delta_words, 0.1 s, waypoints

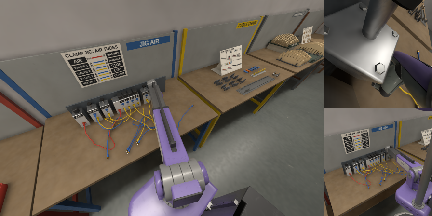R -51 803 863, -27 96 -9, 86 28 42, 0, tips 18 37 103, 19 58 104, 7 33 70, -8 28 64, -17 31 56. Base. Camera 838, 0 73 68, 100 0 0

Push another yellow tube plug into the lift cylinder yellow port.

R left 1 away 1 tipaway 1 open 1t502515489i503484489m500500500r500500499l500500501 B500500500
